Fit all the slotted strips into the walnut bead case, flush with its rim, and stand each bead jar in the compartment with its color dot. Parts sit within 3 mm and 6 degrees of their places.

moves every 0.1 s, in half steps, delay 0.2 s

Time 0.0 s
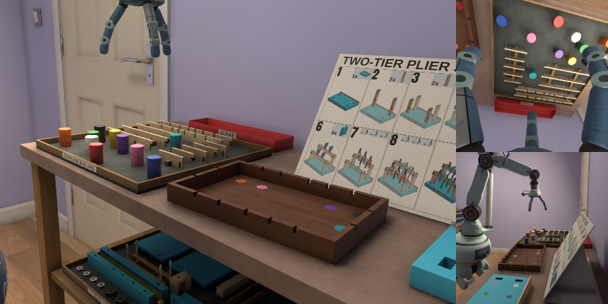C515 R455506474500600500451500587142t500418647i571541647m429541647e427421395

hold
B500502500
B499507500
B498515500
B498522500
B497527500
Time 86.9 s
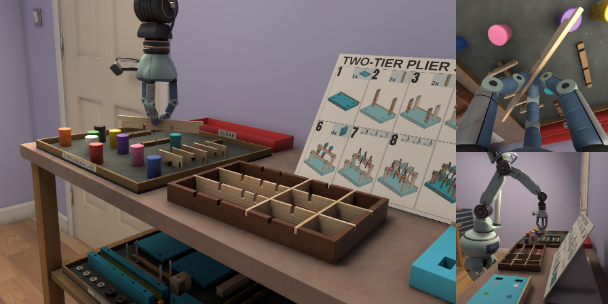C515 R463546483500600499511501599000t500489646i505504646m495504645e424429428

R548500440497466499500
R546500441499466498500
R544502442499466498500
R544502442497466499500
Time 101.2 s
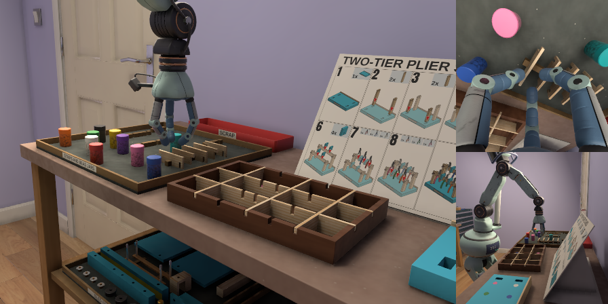C515 R472556473500600500568500573025t500480647i518510647m482511647e430432428

R500520500
R500516500
R500512500
R498508501
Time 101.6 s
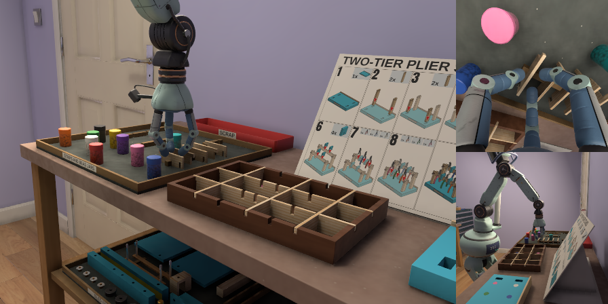C515 R471561473500600500568500573025t500480647i518510647m482511647e432434430

R498504501
hold
hold
Rt500504500i497498500m503498500
Rt500505500i496497500m504497500
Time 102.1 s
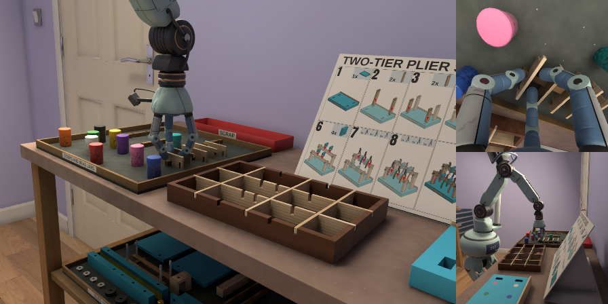C515 R471562473500600500568500573025t500480647i518510647m482511647e432435430

Rt500505500i495497500m504497500
Rt500505500i495498500m505497500
Rt500505500i495498500m505498500
Rt500505500i495497500m505498500
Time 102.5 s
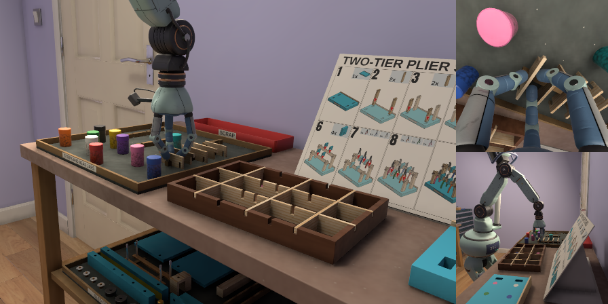C515 R471562473500600500568500573014t500486647i513507647m486508647e432435430

Rt500500499i495497500m505497500
R500502500t500500499i495496499m505496499
Ri494496499m501499499
Rt500509497i492495495m508495495
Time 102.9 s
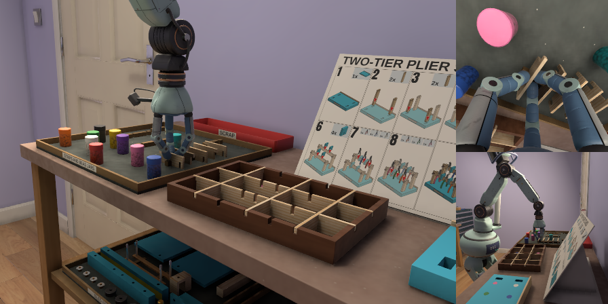C515 R471562473500600500568500573006t500487647i508505647m492506647e432435430

Rt500518491i483489487m518489487
Rt500524485i475484477m526484478
Rt500524485m526484478
Ri475484477
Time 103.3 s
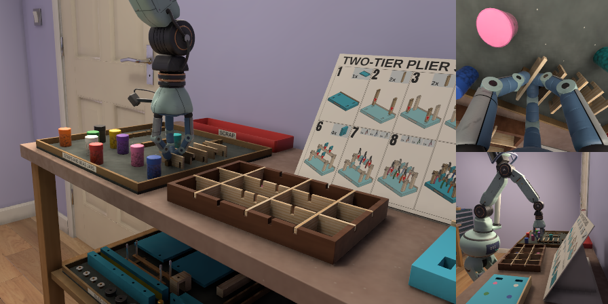C515 R471563473500600500568500573000t500489646i505504646m494504645e432435430

Rt500522486i475484478
hold
R500496500
R500492500
R502488499
R502482499
R500470500
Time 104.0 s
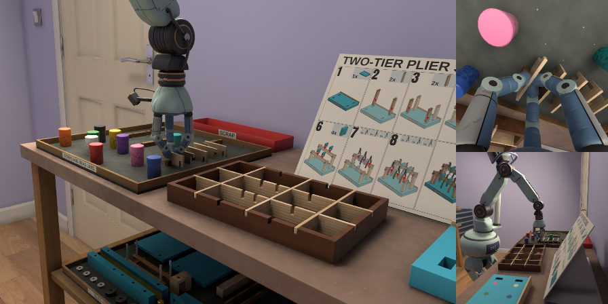C515 R471561473500600500568500573000t500489646i505504646m494504645e431434429

R500458500
R512448492498506501500
R529442481498514501500
R538456474500522500500
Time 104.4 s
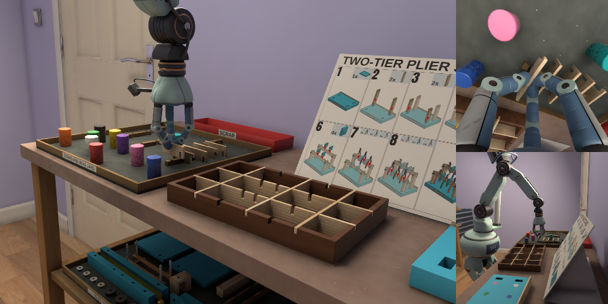C515 R471554473500600500568500573000t500489646i505504646m494504645e428430426

R543476469500528500500
R544492471500534500500
R540498473500534500500
R538498474500534500500
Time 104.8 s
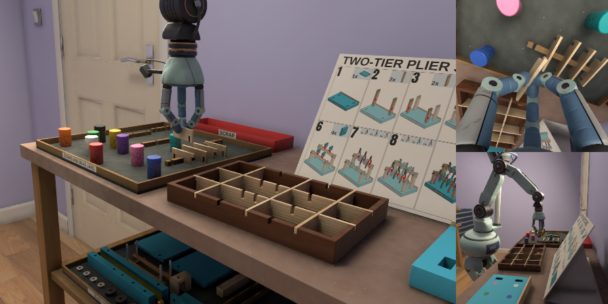C515 R480546467500600500580500559000t500489646i505504646m494504645e429429422

R537498475499534498500
R539500476499534498500
R539500476500534500500
R541502475500536500500
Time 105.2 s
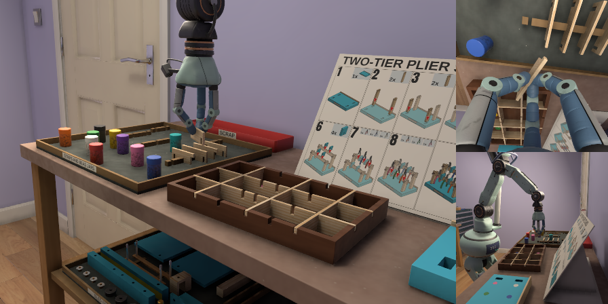C515 R488545461500600500593500537000t500489646i505504646m494504645e432430420

R541502475501534497500
R540504473499534498500
R541504470499534498500
R541502470499534498500
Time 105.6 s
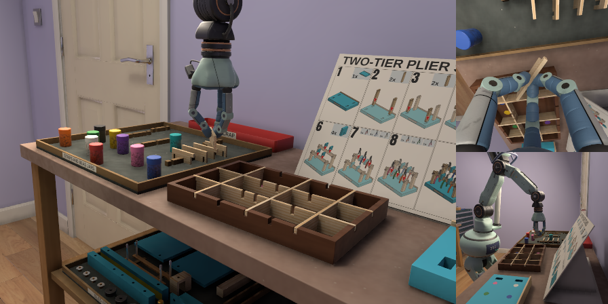C515 R497546455501600500599499511000t500489646i505504646m494504645e437433419

R538500474500534500500
R538502474500534500500
R541502475499534498500
R541500475499534498500
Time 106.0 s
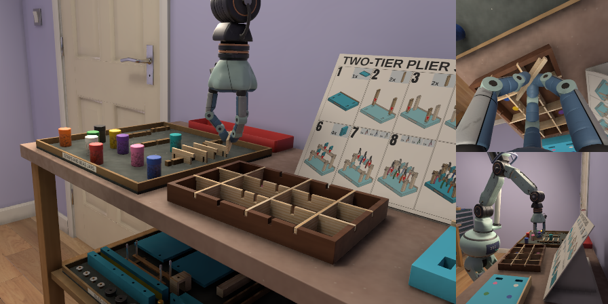C515 R506546449500600500599500484000t500489646i505504646m494504645e441435418

R540500473499534498500
R540500473501534497500
R539500471501534497500
R536504473500530500500
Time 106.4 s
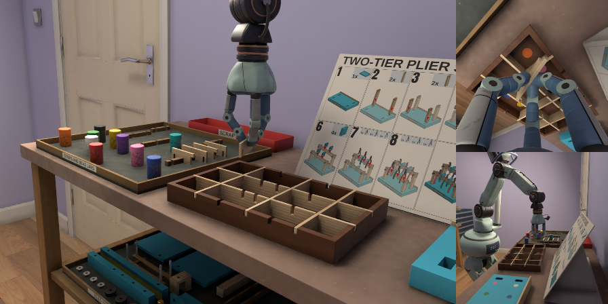C515 R515546443501600499591498459000t500489646i505504646m494504645e446438416

R533506477500526500500
R527514482499516498500
R521520485499508498500
R513522491
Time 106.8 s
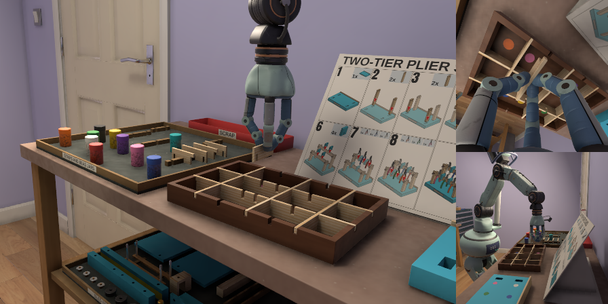C515 R522547437501600499580499441000t500489646i505504646m494504645e450442415

R505518497
R500512500500500500500
R498508501
R498506501
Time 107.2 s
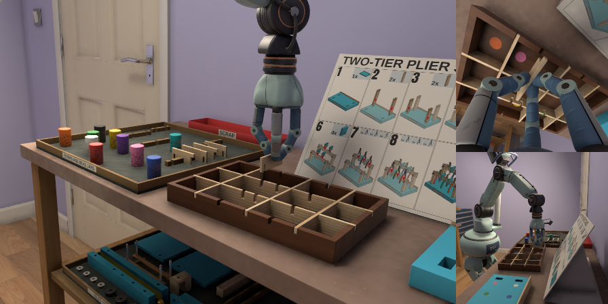C515 R525552436502600499579498439000t500489646i505504646m494504645e453444415

R500506500
hold
hold
hold
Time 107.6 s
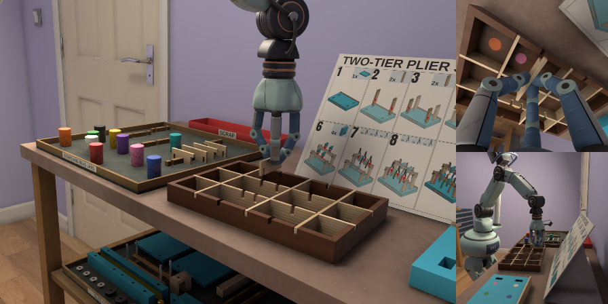C515 R525553436502600499579498439000t500489646i505504646m494504645e453444415

R500500500501500502500
R502502499503502505500
R501504497504504507500
R501506497
R500506500
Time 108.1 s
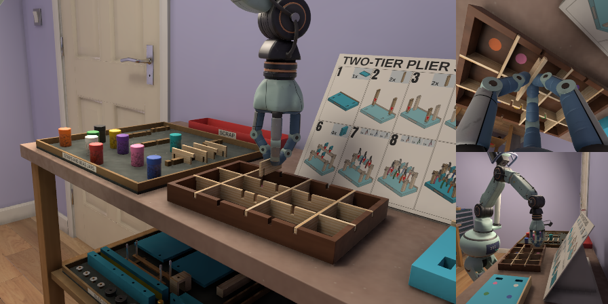C515 R525553436499600500578501438000t500489646i505504646m494504645e454446414

R498506501
R498508501
R500508500
R502506499
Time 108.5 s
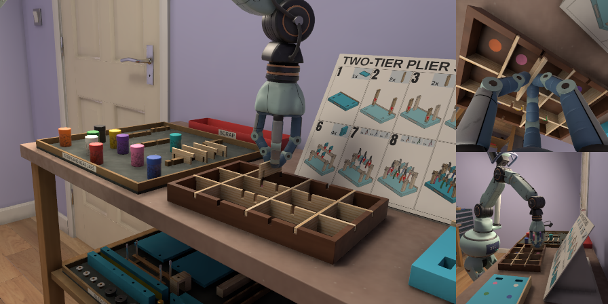C515 R525555436498600501578502437000t500489646i505504646m494504645e455446414

R500506500
R500508500
hold
R500502500
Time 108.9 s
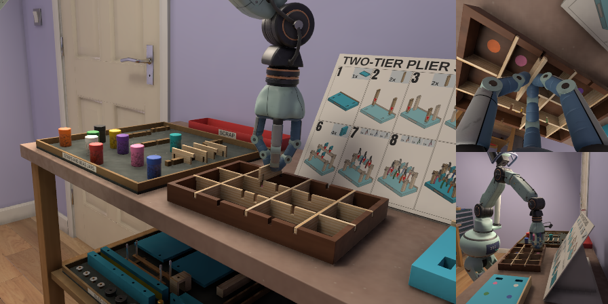C515 R525556436498600501578502437000t500489646i505504646m494504645e456447415

hold
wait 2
R502502499
hold
R502504499
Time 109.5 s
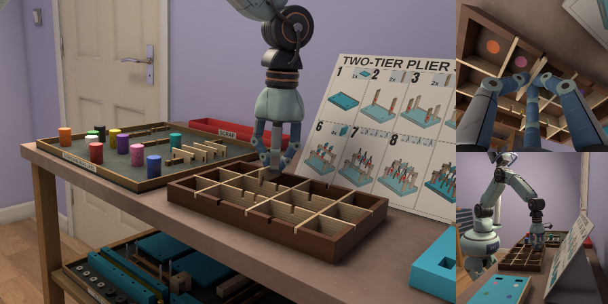C515 R525557435498600501578502437000t500489646i505504646m494504645e456447415

R500504500
R500504500
R499504498
R499504498
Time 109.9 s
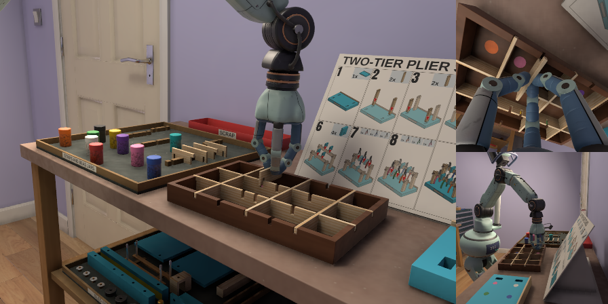C515 R525558435498600501578502437000t500489646i505504646m494504645e456448415

R500504500
hold
hold
hold
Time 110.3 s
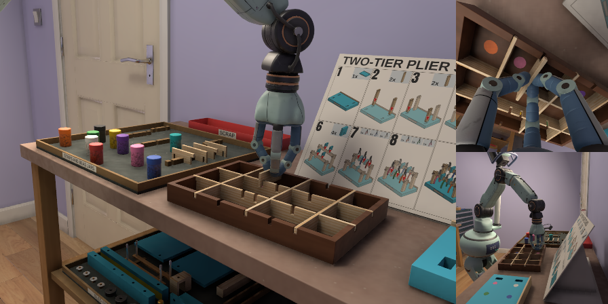C515 R525558435498600501578502437000t500489646i505504646m494504645e456448415

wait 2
R500502500
R500504500
R500504500
R500506500
R500506500
R500506500
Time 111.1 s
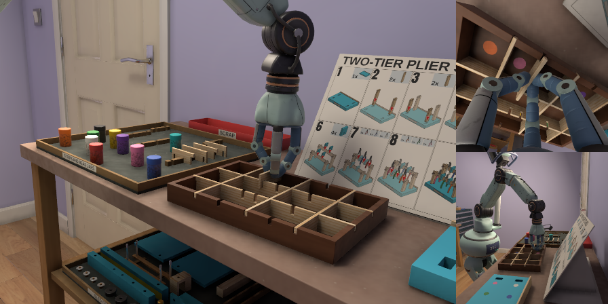C515 R525559435498600501578502437000t500489646i505504646m494504645e457448415

R498506501
R498506501
R500506500
hold
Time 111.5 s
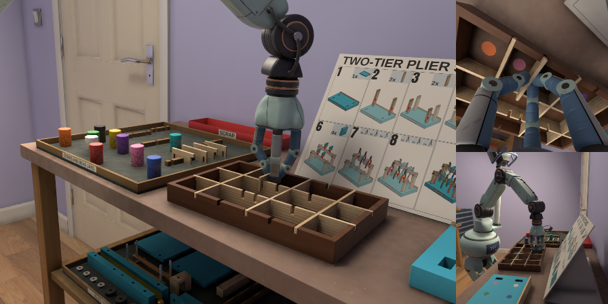C515 R525561435498600501578502437000t500490646i504504646m494504645e457449415

hold
hold
R501502502
hold
R500504500
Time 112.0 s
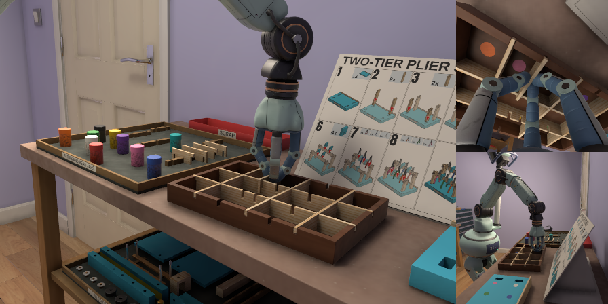C515 R525561435498600501578502437000t500490646i504504646m494504645e457449415

R500504500
R500504500
R500504500
hold
